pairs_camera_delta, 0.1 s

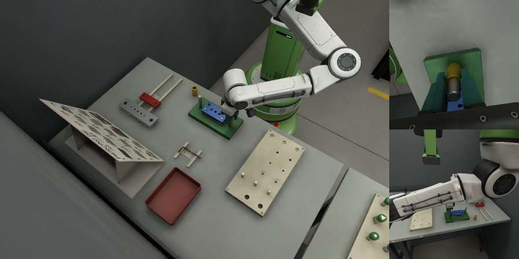R 152 -41 1105, 6 53 85, -61 69 -39, 25. Base. Camera 993, -6 -53 -85

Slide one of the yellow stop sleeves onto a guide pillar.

position x=+0 y=+1 z=+1 rotation rx=-0.1 ry=+0.0 rz=+0.0 grip=+15 | base forward=+0 left=+0 turn_left=+0.0
